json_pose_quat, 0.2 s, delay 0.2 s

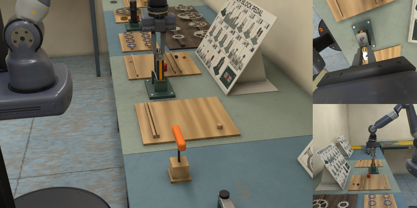R 482 15 1001, 0 0 -100, 100 1 0, 16. Base. Camera 295 -1205 1456, 13 87 -47, 99 -15 -2
{"arm": {"position": [0.482, 0.015, 1.001], "rotation": [0.001, 0.705, 0.709, 0.001], "gripper": 0.016}, "base": [0.000, 0.000, 0.000]}

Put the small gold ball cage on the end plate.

{"arm": {"position": [0.482, 0.015, 1.000], "rotation": [0.000, 0.705, 0.709, -0.002], "gripper": 0.026}}
